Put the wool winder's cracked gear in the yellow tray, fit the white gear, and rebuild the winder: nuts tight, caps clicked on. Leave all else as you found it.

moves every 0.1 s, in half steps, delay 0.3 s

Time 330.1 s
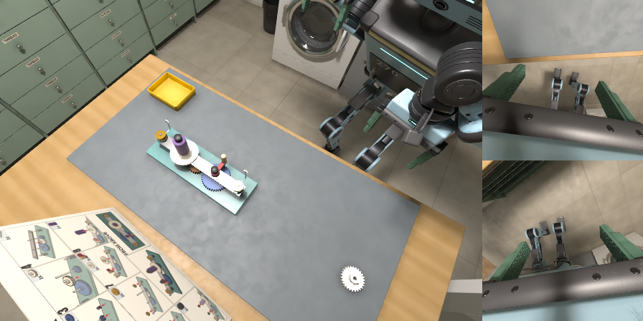C563 R555611417500600500438500578110e533593481 L584625322500600500438500578110e650605300

hold
R500494500 L500494500
R502482501e503484502 L502482501e502482504
R503468502e505468503 L502466501e504466505
R503454502499500502500e507456504 L502452501499500502500e505454508
R500446500e509452501 L502446501e501452510
R498452499e509454501 L500452500e499456509
R500456500e506458501 L498456499e500458507
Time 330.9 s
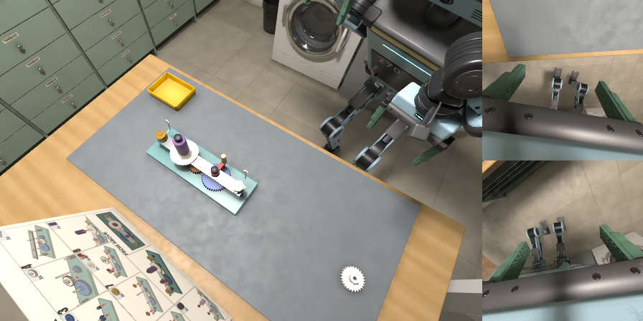C563 R555606417500600500438500578110e533589481 L584620322500600500438500578110e650601301

R500456500e506458501 L498458499e502456508
R500460500e506458501 L500460500e503458507
R500460500e505458503 L500460500e501460505
R498458499e505456503 L500458500e501458505
R497464498e505458503 L498464499e502458504
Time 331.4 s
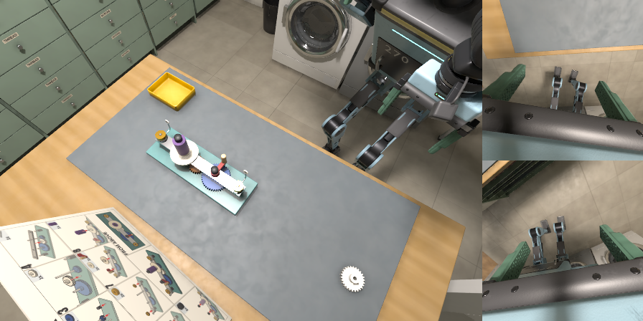C563 R555592417499600500438500578110e535577481 L584607322500600500438500578110e650589303

R498478499e502468504 L498478499e503468502
R498492499501500498500e501486503 L498494499501500498500
R498500499
hold
hold
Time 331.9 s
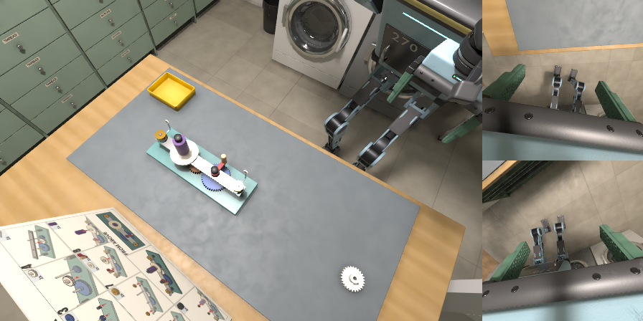C563 R555584417499600500438500578110e537566482 L584598322500600500438500578110e651578304

hold
hold
B504497501
B509492503
B516487504
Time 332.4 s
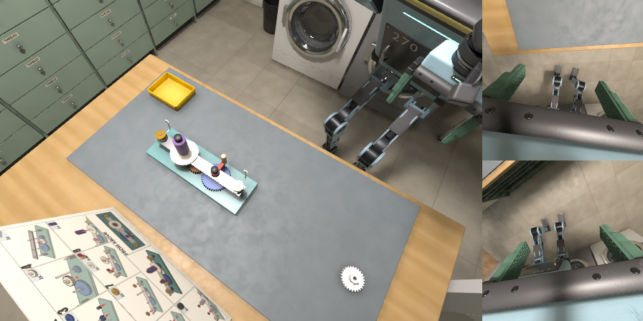C563 R555584417500600500438500578110e537566482 L584599322500600500438500578110e651578304

B522482506
B528478507
B533474509
B537470510
B540468511
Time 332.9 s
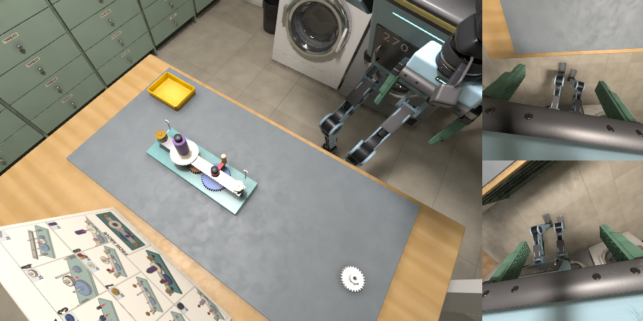C563 R545584415500600500437500577110e528566481 L576598321500600500436500577110e644578304

B543466511
B545464512
B546463512
B546463512
B545464512
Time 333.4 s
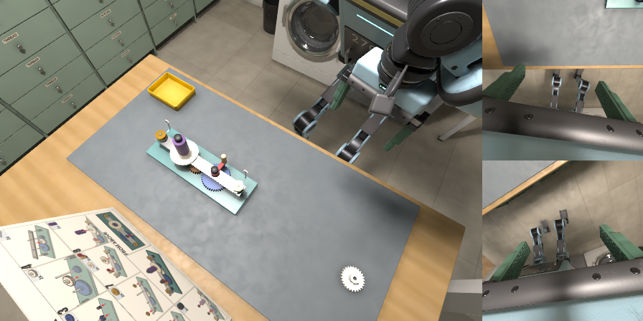C563 R519584410500600500434500575110e501566475 L554598318500600500433500575110e624578304

B544466512
B541468511
B537471510
B532474509
B527478507
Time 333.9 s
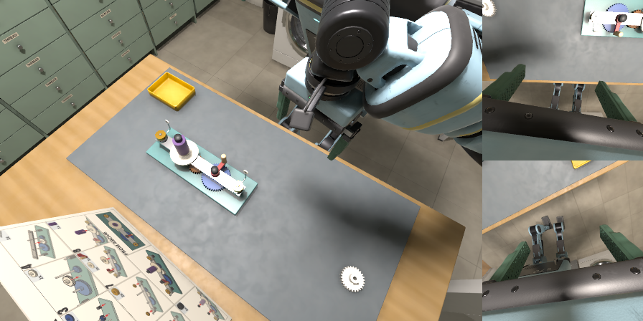C563 R489584404500600500430500572110e468566468 L528599312500600500430500572110e598578302

B522482506
B516487504
B510492503
hold
hold
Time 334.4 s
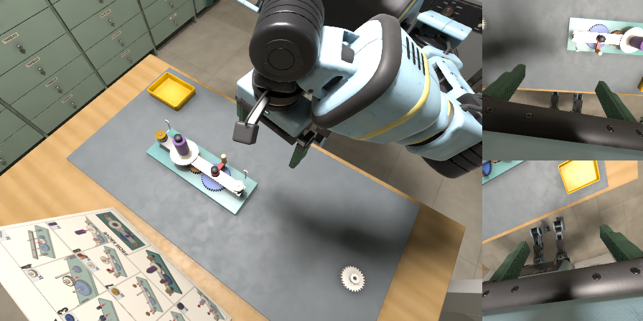C563 R470584399500600500428500570110e446566461 L511599308500600500428500569110e581578300

hold
hold
hold
R496506476500500500460
R492510451500500500460
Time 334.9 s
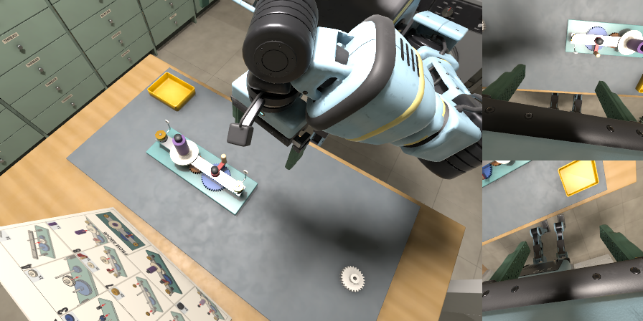C563 R469584398500600500428500570110e442566460 L511598308500600500428500569110e579578299

R489518426500500500460
R487524410500500500460
R487530403500500500464e511500427
R486534400e514502427
R487538403e514510427
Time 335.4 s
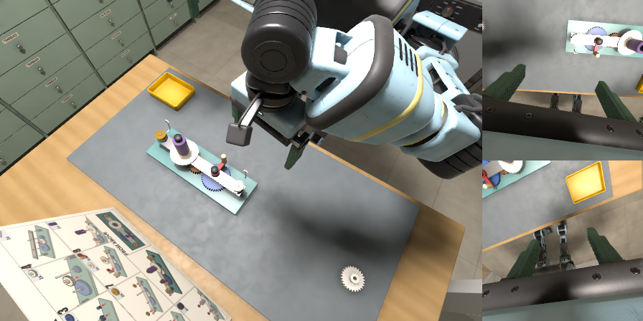C563 R467587386500600500428500570067e442566453 L510599308500600500428500569110e579578299

R485544405e516516428
R484548406
R484552411
R485560416
R487568422497500501500
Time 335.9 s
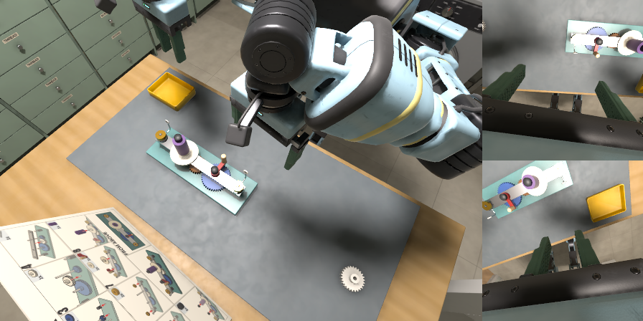C563 R463597360500600501428500570038e446568432 L510599308500600500428500569110e579578299

R489576430
R491584438
R494582456
R495574474
R496556488
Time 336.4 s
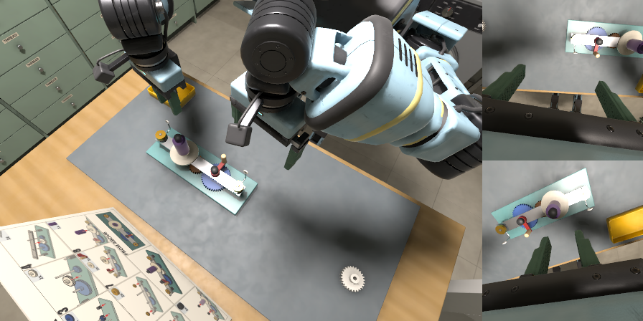C563 R460615339500600500428500570038e451577415 L510599308500600500428500569110e579578299

R498540496e496510500
R499520497e498502503
hold
hold
hold
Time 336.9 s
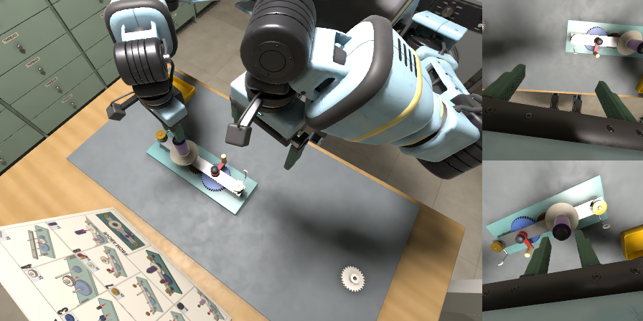C563 R459631334500600500428500570038e451585410 L510599308500600500428500569110e579578299

R503502502
R507510504
R505524503
R502534501
R498524499
R500508500
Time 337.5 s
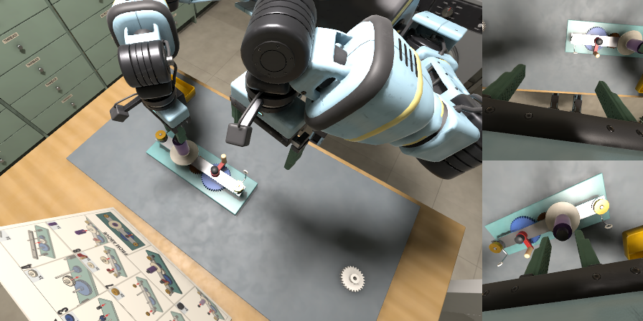C563 R460632335500600500428500570038e451585411 L510598308500600500428500569110e578578299

hold
hold
R500500500500500500473 L500500500500500500460
L500500500500500500460
L500500500500500500460
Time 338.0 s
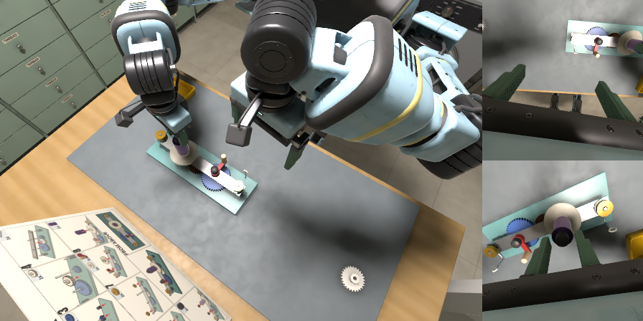C563 R460636335500600500428500570038e450588411 L510598308500600500428500569110e578578299

L500500500500500500460
L500500500500500500460
L500500500500500500472
hold
hold
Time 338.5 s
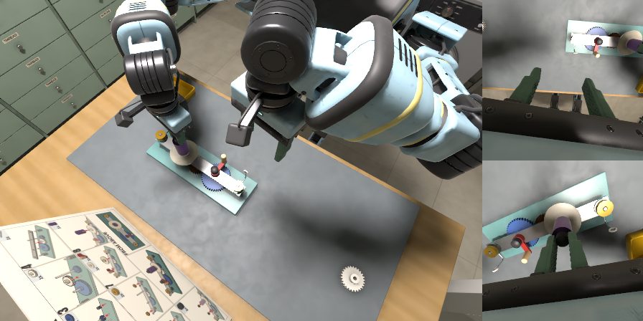C563 R460636334500600500428500570019e450588411 L510599308500600500428500569058e579578299

R500496500
R500474500
R502452504 L497502501
R513460524 L483512508500498500500e491492506
R525488548 L463526515500496500500e480486514
R536512568 L442544523500494500500e469482521
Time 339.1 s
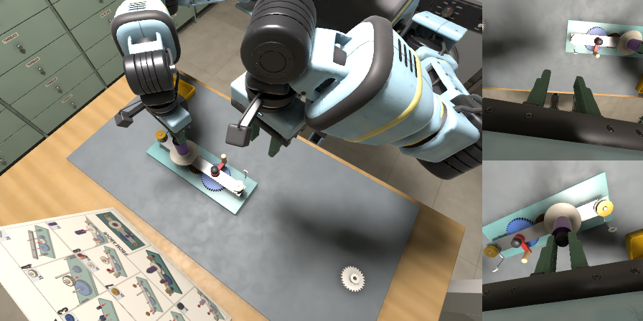C563 R460635334500600500428500570019e450587411 L510599308500600500428500569037e579578299

R543528580 L432560527500492500500e461482525
R545540584 L432570527500492500500e456500522
R544548581 L436576524499492502500e451522515
R541560574 L443586521499492502500e454536510
R536570568 L451590519500492500500e460540508
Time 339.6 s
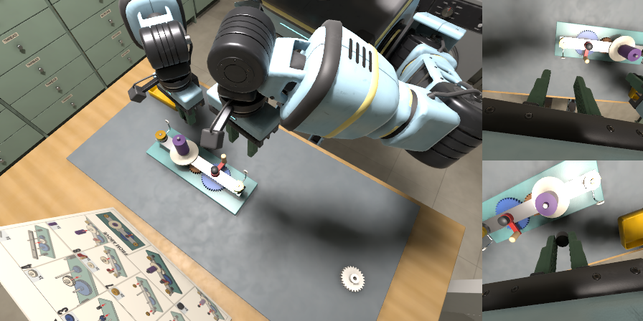C563 R467632348499600499428500570019e444584422 L499608312501600500425500566037e572575303

R530580558 L463596515500492500500e467544504
R524582545 L472596511501492503500e478542498
R517580529 L484592507502494501500e484544495
R508566514 L491578504500496500500e492546493
R504550505 L496560502e495542492
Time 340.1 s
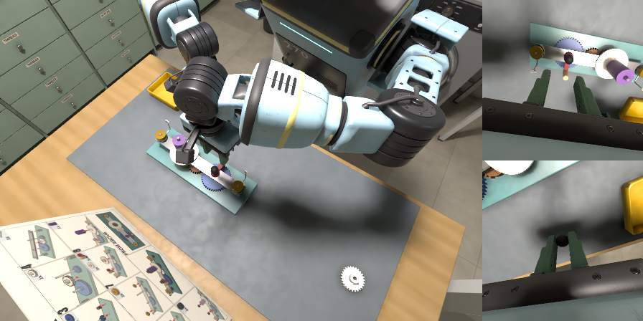C563 R477649367500600499428500570019e437591433 L485630318501600500420501560037e560584306

R501534503 L500542500499498502500e500526493
R500516500 L500520500
L500508500
hold
hold
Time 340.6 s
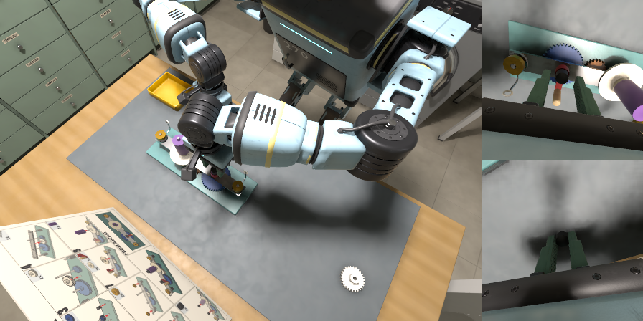C563 R479665371500600500428500570019e435598434 L482650319500600500418500557037e558594305

R500500500500500500531 L500500500500500500473
hold
hold
hold
R498496499 L500496500
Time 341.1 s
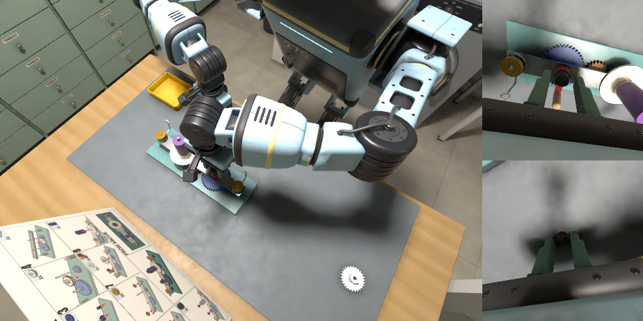C563 R480666371500600500428500570032e435599434 L482651319500600500418500557029e558595305

R498476496 L500474500
R494452491 L499452495
R488430477 L500458469
R481420462 L501488437
R473422444e518458474 L498514407
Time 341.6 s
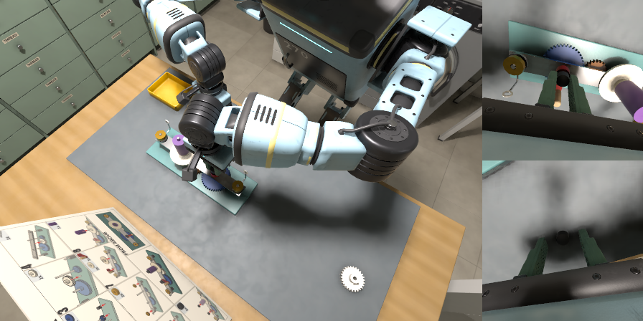C563 R479662371500600500428500570050e436598434 L482647319500600500418500557019e558594305

R466430433 L497532397
R460440424 L499550401
R456450419 L499564413
R455464416 L498574438
R457474417 L499572464
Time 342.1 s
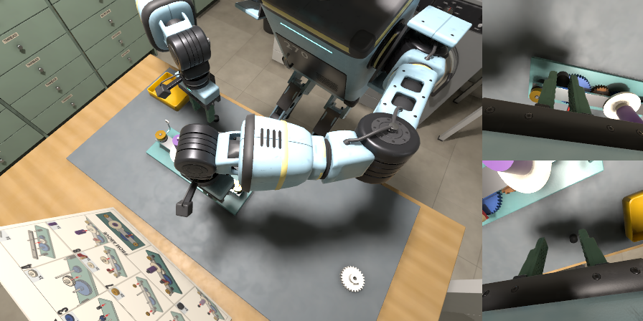C563 R472642358500600500428500570050e439588429 L482648299500600501418500557019e559595304

R462490428 L499556486
R471506445 L501534498
R482532468 L500516500500500500500
R492552490
R497550501 L499502502
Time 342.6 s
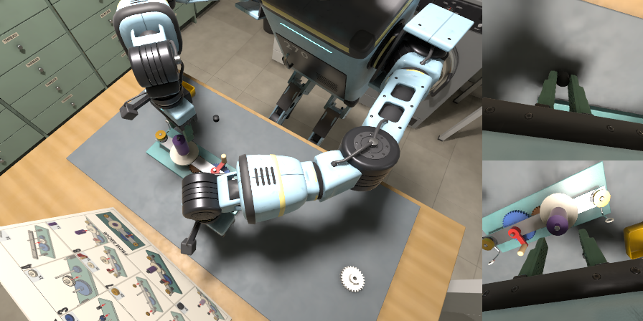C563 R461635337501600500428500570050e448587414 L482665287500600500418500557019e557605304

R500536500
R501518498
Re501494503
hold
hold
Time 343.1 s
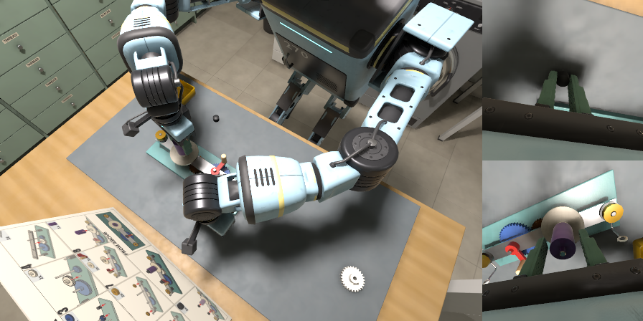C563 R460645334500600500428500570050e449593411 L482666287500600500418500557019e557606304

hold
hold
R500500500502500501475 L500502500500500500521
hold
R500500500500500500500
hold
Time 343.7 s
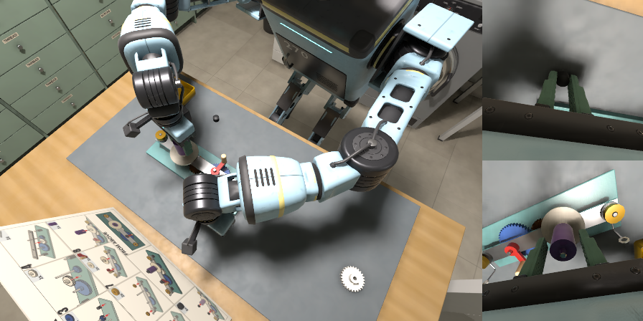C563 R460646334500600500428500570047e449592411 L482666287500600500418500557019e557606304

R500488500
R500468500
R500446500500500500490
R500434500
R499430502 L501488503
